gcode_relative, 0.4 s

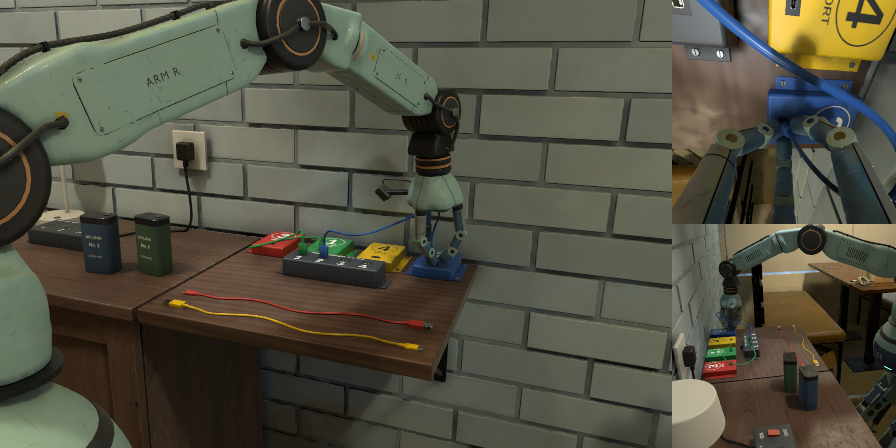R 576 -362 842, 8 -9 -99, 83 -55 11, 11, tips 0 -12 148, 15 7 148, -10 6 147. Base. Camera -418 -411 1159, 94 22 -26, 23 -97 1

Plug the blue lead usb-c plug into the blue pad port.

G91 G1 X-0.8 Y-0.2 Z4.6 A2.6 B3.2 C-2.1 S11.5
M100 (thumb) 0.0 -0.1 -1.0
